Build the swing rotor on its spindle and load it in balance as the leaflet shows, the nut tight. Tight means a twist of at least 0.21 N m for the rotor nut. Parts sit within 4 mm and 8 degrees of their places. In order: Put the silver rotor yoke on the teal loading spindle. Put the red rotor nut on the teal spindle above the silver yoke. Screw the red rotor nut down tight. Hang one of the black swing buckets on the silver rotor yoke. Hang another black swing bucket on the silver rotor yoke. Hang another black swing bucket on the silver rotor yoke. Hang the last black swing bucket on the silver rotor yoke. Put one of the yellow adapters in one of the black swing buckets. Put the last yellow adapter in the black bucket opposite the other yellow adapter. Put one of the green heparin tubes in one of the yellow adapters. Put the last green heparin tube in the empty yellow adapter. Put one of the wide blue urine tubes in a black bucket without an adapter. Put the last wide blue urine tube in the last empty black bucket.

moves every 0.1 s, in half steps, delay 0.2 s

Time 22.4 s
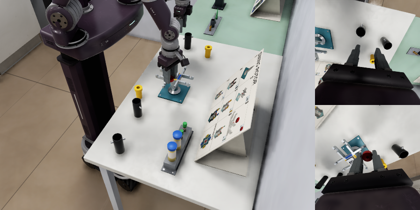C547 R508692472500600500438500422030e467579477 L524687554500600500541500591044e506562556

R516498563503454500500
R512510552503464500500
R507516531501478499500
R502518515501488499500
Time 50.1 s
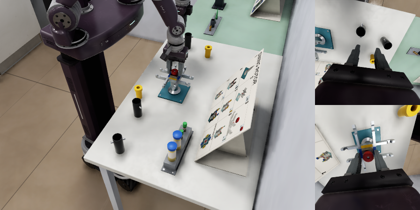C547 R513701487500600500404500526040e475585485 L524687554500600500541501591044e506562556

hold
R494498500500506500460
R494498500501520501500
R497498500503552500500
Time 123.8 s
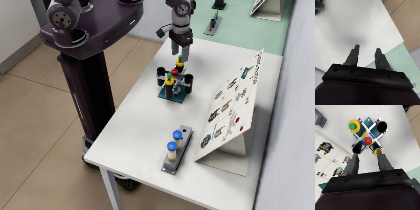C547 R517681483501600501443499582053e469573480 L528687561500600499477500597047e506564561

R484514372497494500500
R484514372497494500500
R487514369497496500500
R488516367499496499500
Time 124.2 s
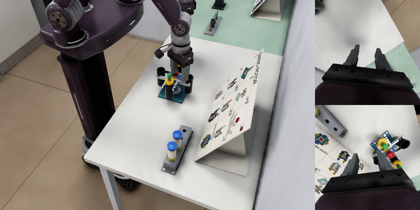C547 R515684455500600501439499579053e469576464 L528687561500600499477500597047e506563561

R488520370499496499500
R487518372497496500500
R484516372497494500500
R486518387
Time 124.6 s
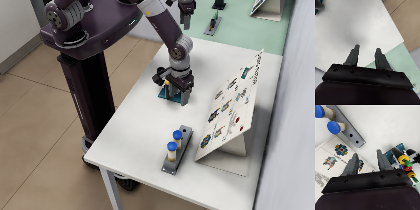C547 R513688426500600501437499577053e468584448 L528687561500600499477500597047e506563561

R489522411497498500500
R493522445497498500500
R496522472
R498512490
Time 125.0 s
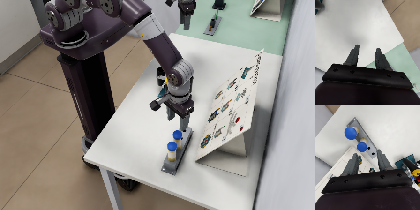C547 R511692404500600501435499576053e468593437 L528687561500600500477500597047e506563561

hold
R499498501
hold
hold
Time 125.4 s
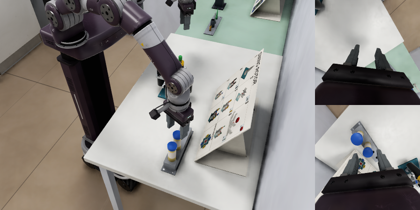C547 R510695402500600500434500575053e468595437 L528687561500600500477500597047e506563561

R499508501
R499516501
R500522500
R500524500
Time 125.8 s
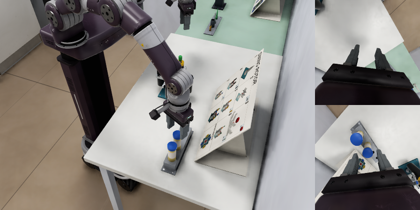C547 R510697402500600500434500575053e468596436 L528687561500600500477500597047e506563561

R499522501
R499520501
R499514501
R500506500499500499473
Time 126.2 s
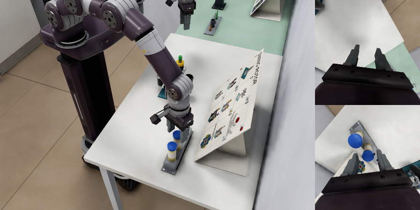C547 R511702402500600500434499575053e469600436 L528687561500600500477500597047e506563561

R499502501
hold
hold
R497496500
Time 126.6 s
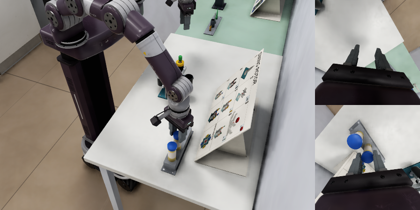C547 R511703402500600500434500575033e470601436 L528687561500600500477500597047e506563561

R499482501
R500460500500500500504
R499430504
R499410513
R507414546501502501500
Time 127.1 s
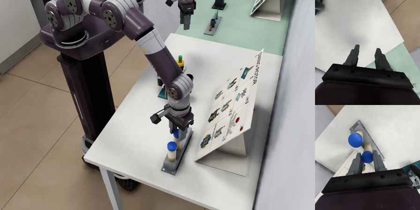C547 R511698402500600500434500575033e468594437 L528687561500600500477500597047e506563561

R515430581501504501500
R522446607501504501500
R526460618503504500500
R526472623503506500500
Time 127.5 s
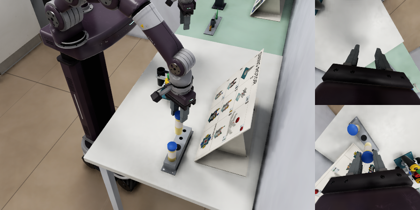C547 R514681415500600499436501577033e467581448 L528687561500600500477500597047e506563561

R525478628501506501500
R525478628501506501500
R525478630501506499500
R525480630501506499500
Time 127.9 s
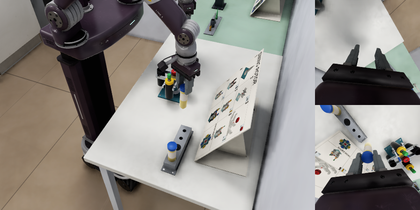C547 R520675442500600499439501579033e468574463 L528687561500600500477500597047e506563561

R523484629503506500500
R523488615503504500500
R519496593503502500500
R513506560503502500500
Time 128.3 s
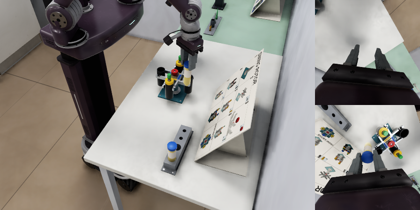C547 R525671470500600499443501582033e470572477 L528687561500600500477500597047e506563561

R506514532501502499500
R499510513
hold
hold
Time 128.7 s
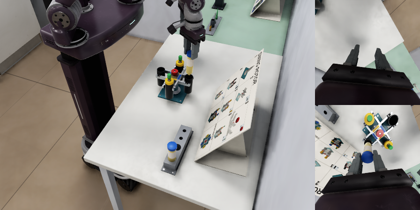C547 R528673481500600500444500583033e472574482 L528687561500600500477500597047e506563561

hold
hold
R497500500
R496504499
R493506499
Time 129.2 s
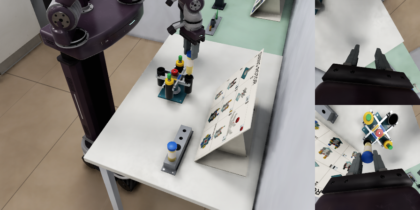C547 R528673481500600500444500583033e472574482 L528687561500600500477500597047e506563561

R494508500
R497514500500500500500
R499522499
R499532499
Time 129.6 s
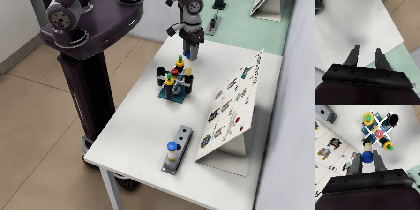C547 R527676481500600500444500583033e473576482 L528687561500600500477500597047e506563561

R496538499
R496544499
R497546500
R497544500
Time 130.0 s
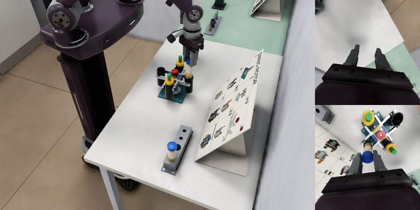C547 R527685481500600500444500583033e476581482 L528687561500600500477500597047e506563561

R497538500
R496530499
R496520499
R497510500
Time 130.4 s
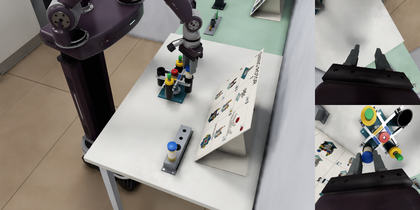C547 R527694481500600500444500583033e479586482 L528687561500600500477500597047e506563561

R497504500
R497502500
hold
hold
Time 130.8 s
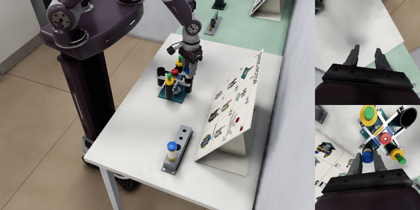C547 R527696481500600500444500583033e479588482 L528687561500600500477500597047e506563561

R497500500500500500514
R496498499500500500512
hold
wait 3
R499498499
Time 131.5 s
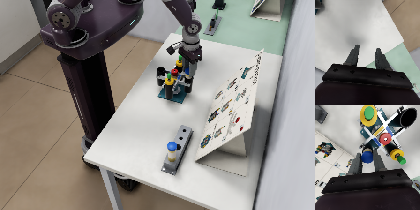C547 R527696481500600500444500583046e479587482 L528687561500600500477500597047e506563561

hold
hold
R497496500
R497486500
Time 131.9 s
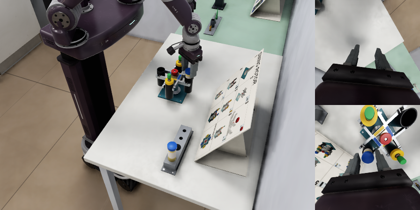C547 R527696481500600500444500583045e479588481 L528687561500600500477500597047e506563561

R497472500
R495456485500502500508
R487444458500504500500
R478448423501506501500
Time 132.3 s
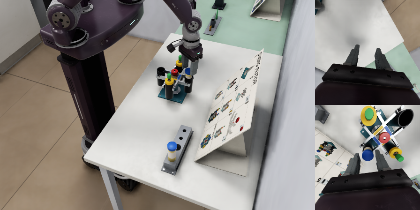C547 R527690480500600500445500583047e477584481 L528687561500600500477500597047e506563561

R466470391501508501500
R464492373500510500500
R465506369499512501500
R467510370499512501500
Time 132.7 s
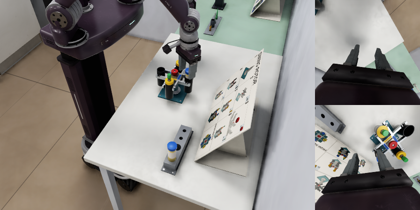C547 R521683458500600501450499586053e472578469 L528687561500600499477500597047e506563561

R467510370497512500500
R465512369497512500500
R465514369497510500500
R464518367497510500500
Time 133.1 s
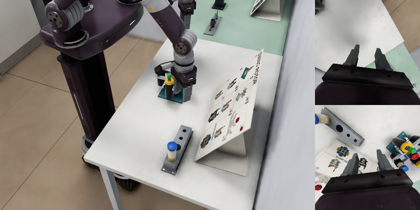C547 R515686430500600501458499591053e469581453 L528687561500600499477500597047e506563561

R467520367497512500500
R470522378499510499500
R471524395499508499500
R478524423497508500500
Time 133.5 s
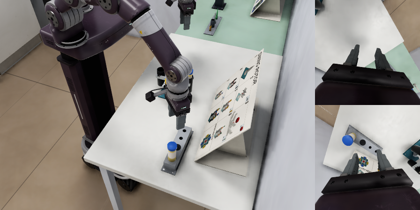C547 R508690402500600501465499594053e466591437 L528687561500600500477500597047e506563561

R487524458
R493518480
hold
hold
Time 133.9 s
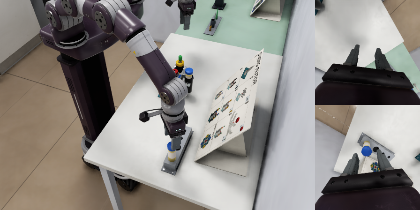C547 R505695390500600501468499595053e465598430 L528687561500600500477500597047e506563561

hold
hold
hold
R499508501
R497516503
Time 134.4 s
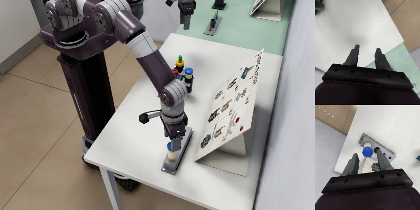C547 R505695390500600500468500595053e465598430 L528687561500600500477500597047e506563561

R497522503
R499522501
R499520499
R497518500
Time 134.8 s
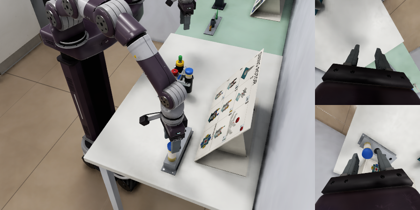C547 R505699391500600500468500595053e465601430 L528687561500600500477500597047e506563561

R497512500
R499506501500500500473
hold
hold
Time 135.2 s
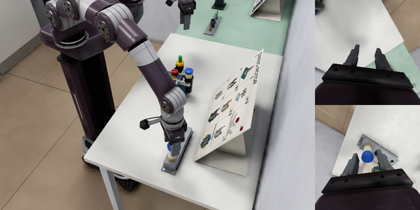C547 R505703390500600500468500595053e466604429 L528687561500600500477500597047e506563561

hold
R497494500
R497480500
R499460501500500500504
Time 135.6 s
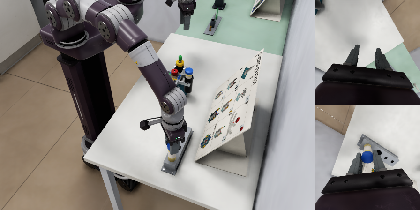C547 R505703390500600500468500595033e466604429 L528687561500600500477500597047e506563561

R499426504
R496398513
R484394542
R470404572
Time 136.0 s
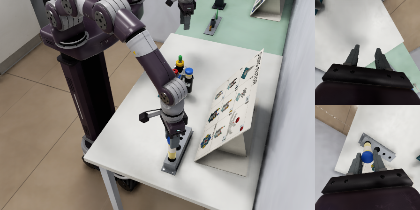C547 R505688391500600500468500595033e463592432 L528687561500600500477500597047e506563561

R459426595
R454448610
R456466620
R462478625
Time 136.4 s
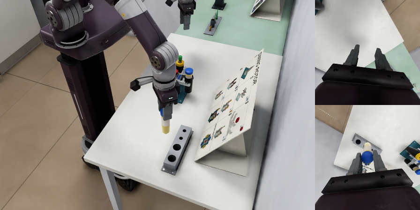C547 R497672410501600499468501595033e455571446 L528687561500600500477500597047e506563561

R469486629
R475490629
R484490628
R494492629
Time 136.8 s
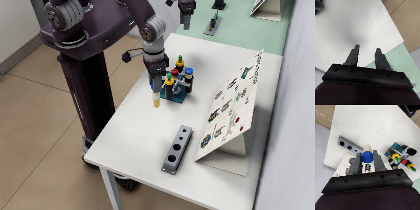C547 R491669438500600499468501595033e449561462 L528687561500600500477500597047e506564561

R502496632
R509498633
R516500631
R519500628
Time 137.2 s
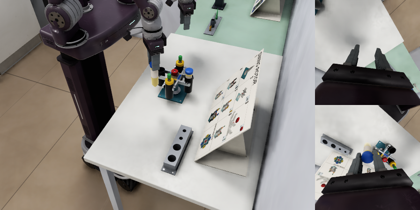C547 R492668466500600499468501595033e447558475 L528687561500600500477500597047e506564561

R518506611
R519514590
R513520557
R507520531
